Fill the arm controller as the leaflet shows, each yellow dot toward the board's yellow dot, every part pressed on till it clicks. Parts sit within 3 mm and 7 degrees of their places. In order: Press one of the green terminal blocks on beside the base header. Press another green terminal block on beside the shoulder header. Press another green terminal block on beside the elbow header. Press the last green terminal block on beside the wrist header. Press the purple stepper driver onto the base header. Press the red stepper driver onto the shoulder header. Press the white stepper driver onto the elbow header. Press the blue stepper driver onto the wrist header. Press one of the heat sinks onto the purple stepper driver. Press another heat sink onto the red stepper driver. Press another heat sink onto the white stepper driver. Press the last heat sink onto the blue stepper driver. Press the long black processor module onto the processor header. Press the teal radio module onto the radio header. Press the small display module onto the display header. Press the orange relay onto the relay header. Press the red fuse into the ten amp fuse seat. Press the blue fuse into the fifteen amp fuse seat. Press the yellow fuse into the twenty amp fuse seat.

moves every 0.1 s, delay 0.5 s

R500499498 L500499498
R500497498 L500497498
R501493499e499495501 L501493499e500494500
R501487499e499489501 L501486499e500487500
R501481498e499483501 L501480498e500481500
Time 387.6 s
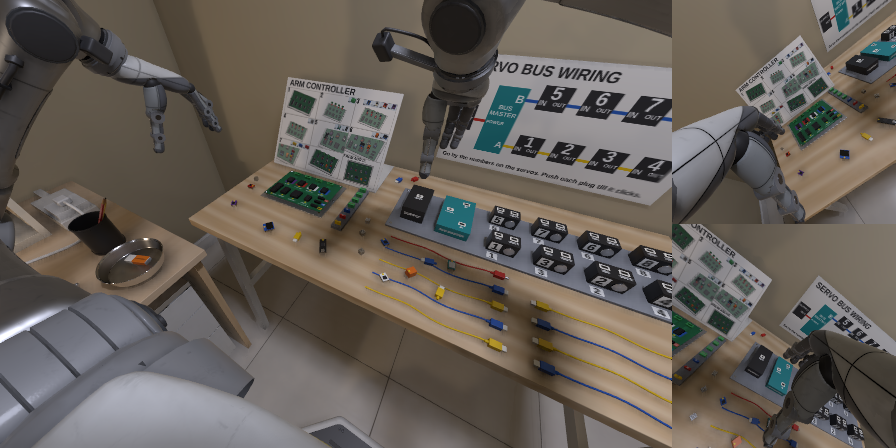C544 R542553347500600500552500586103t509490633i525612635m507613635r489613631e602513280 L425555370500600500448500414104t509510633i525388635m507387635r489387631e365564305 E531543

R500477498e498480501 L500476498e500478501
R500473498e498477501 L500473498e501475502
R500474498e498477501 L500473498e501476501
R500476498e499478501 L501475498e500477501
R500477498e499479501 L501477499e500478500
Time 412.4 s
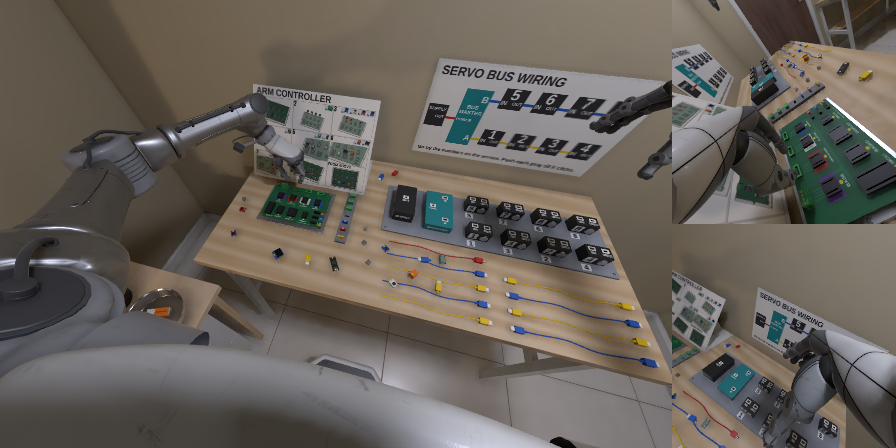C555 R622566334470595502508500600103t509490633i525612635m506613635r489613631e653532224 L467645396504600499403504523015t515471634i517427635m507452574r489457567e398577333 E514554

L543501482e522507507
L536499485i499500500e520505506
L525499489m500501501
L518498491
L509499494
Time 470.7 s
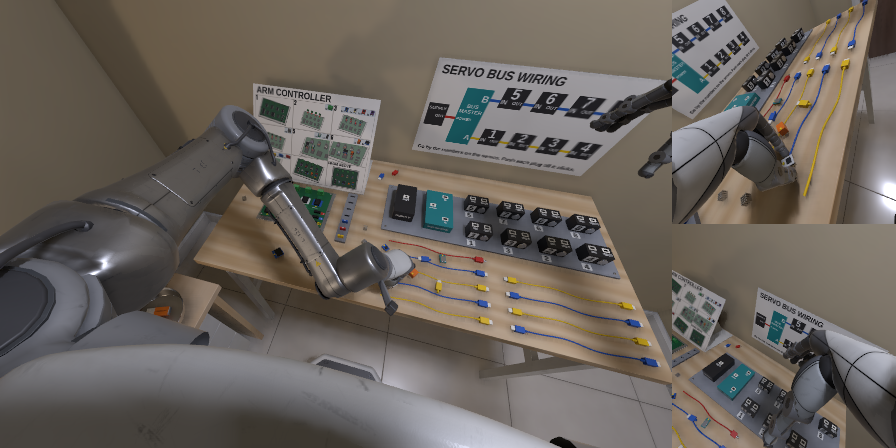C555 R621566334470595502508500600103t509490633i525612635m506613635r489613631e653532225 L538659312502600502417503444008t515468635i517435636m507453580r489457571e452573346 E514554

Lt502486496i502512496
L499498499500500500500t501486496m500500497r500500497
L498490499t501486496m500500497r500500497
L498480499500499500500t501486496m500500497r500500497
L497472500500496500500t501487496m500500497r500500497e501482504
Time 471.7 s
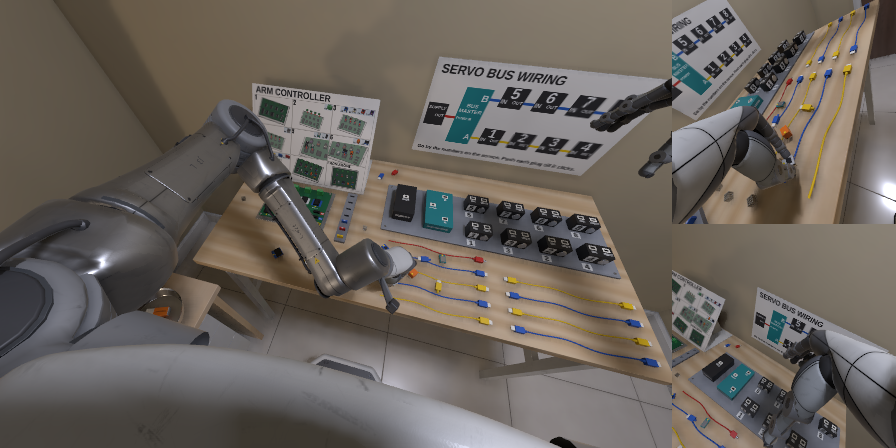C555 R621566334470595502508500600103t509490633i525612635m506613635r489613631e652532224 L538654311502600502418503443003t516464635i518438636m507453574r489456565e451571346 E514554

L466498535500470500500t501487496r500499499e477502499
L467499535501469501500
L469500533501468501500
L470500531501468501500e487506498
L471499530501468501500e490505498
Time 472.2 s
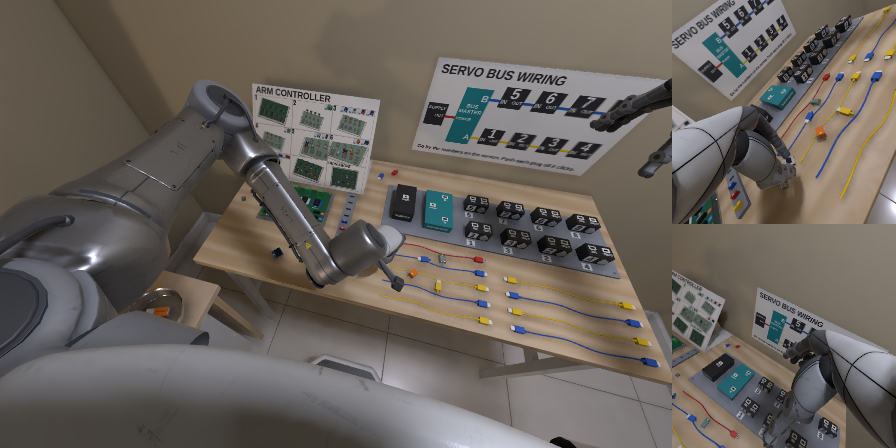C555 R621566334470595502508500600103t509490633i525612635m506613635r489613631e652532224 L530643322502600502439503421003t516464635i518438636m507452569r489455561e445563348 E514554

L471498529501468501500e492504498
L472499529501468500500e492505498
L471500531501467500500e492505498
L471500531500467501500e493505498
L471499531500468501500e494506497
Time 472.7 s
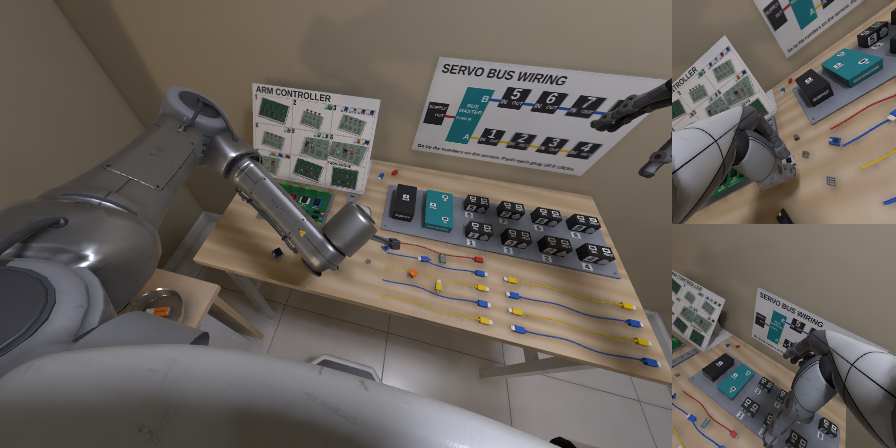C555 R621566334470595502508500600103t509490633i525612635m506613635r489613631e652532224 L514643339500600503489503401003t516464635i518438636m507452568r489454561e434566347 E514554

L470499531501468501500e494503498
L469500532501468501500
L467499533501468501500
L465500533500468500500
L465501534500471500500
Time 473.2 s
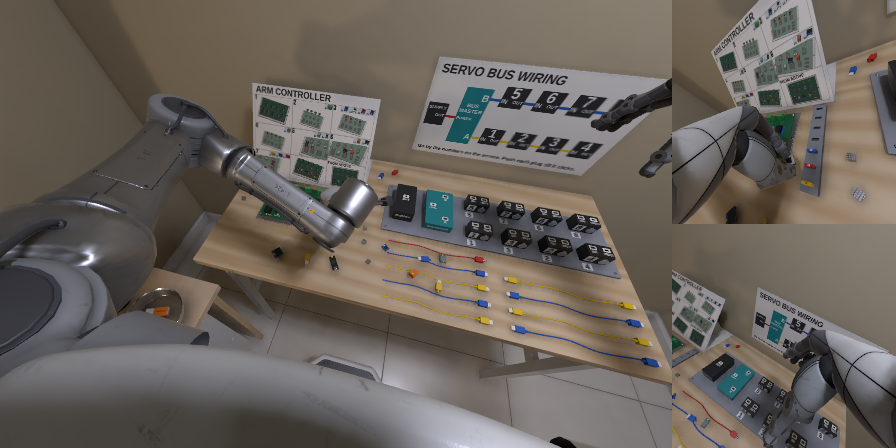C555 R621565334470595502508500600103t509490633i525612635m506613635r489613631e652532224 L500642355499600502544502410003t516464635i518438636m507452568r489454561e428568346 E514554

L466503534501474500500e496500499
L471507531501478501500
L477512525501482501500
L486516515500488500500
L494516506501493500500
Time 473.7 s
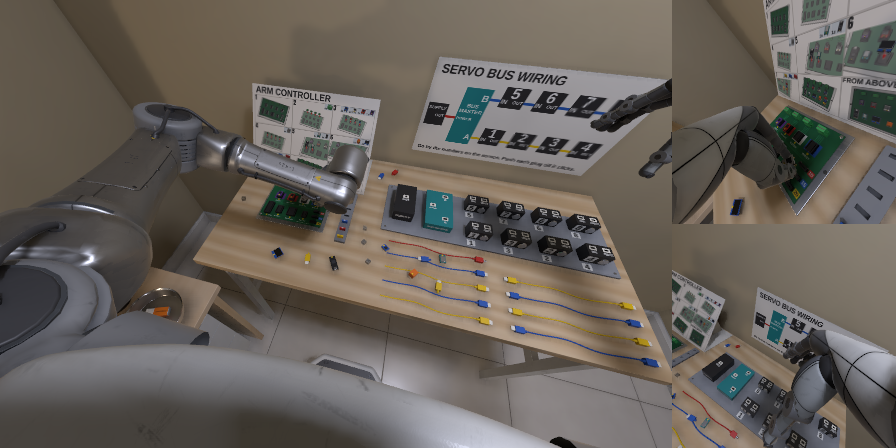C555 R621566334470595502508500600103t509490633i525612635m506613635r489613631e652532224 L484643372498600501586503448003t516464635i518438636m507452568r489454561e423570345 E514554

L499510500
hold
hold
hold
hold
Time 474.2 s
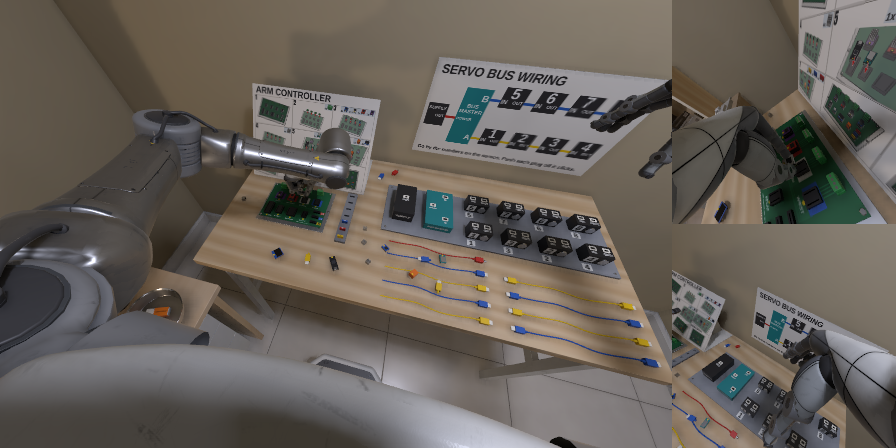C555 R621566334470595502508500600103t509490633i525612635m506613635r489613631e652532224 L473649384497600500598503478003t516464635i518438636m507452568r489454561e422572344 E514554

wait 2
L499500500
L500501502499499500500
L500503502
L500505501
L500506499
L499504499
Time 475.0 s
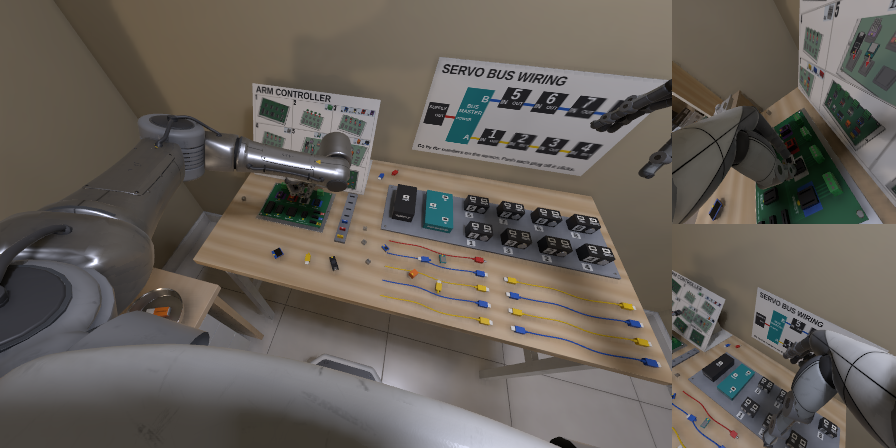C555 R621566334470595502508500600103t509490633i525612635m506613635r489613631e652532224 L473651385496600501598504479003t516464635i518438636m507452568r489454561e423574343 E514554

hold
L499501499
hold
L499501499
hold
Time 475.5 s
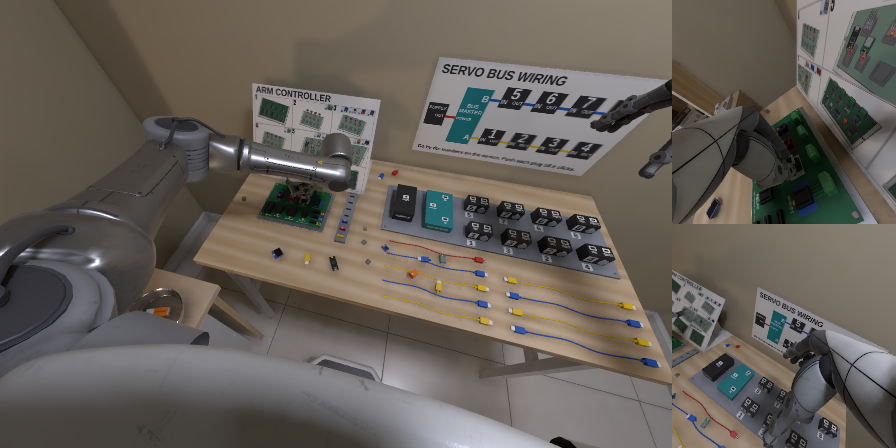C555 R621566334470595502508500600103t509490633i525612635m506613635r489613631e652532224 L473653385496600500598504480003t516464635i518438636m507452568r489454561e425575343 E514554

L499501499
L499501499
hold
hold
hold
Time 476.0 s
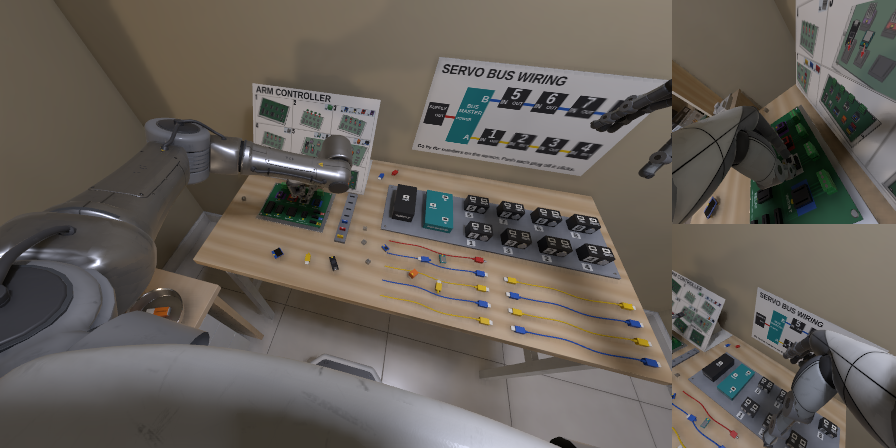C555 R621566334470595502508500600103t509490633i525612635m506613635r489613631e652532224 L473654385496600500598504480003t516464635i518438636m507452568r489454561e425576343 E514554

Lt501494499i501506498
L499498500t500499500i500501500
Lt500501500i500499500
hold
Lt500501500i500499500
hold
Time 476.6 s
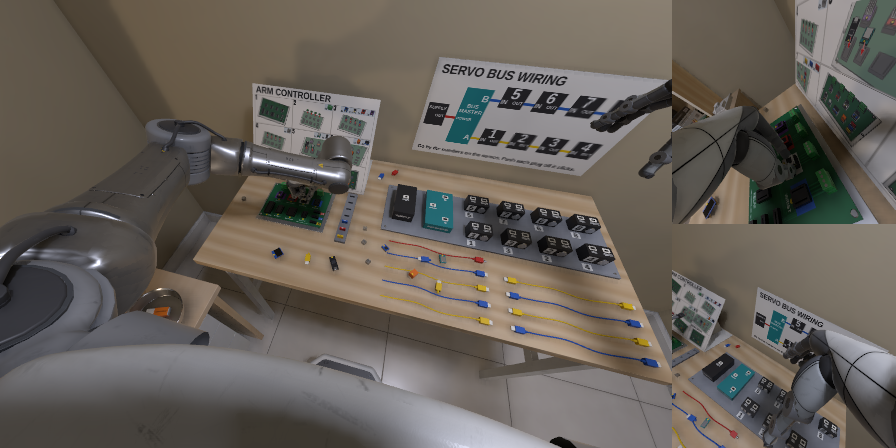C555 R621566334470595502508500600103t509490633i525612635m506613635r489613631e652532224 L473654385496600500598504480003t516464635i518438636m507452568r489454561e425576343 E514554

L499498499t499504499i499495499m500500501r500500501
L499496499t500503499m500500502r500502505
L498494499t500501500m500501507r500502507
L498494499t501497500i500501500m500501511r500502509
L499495499t501494500
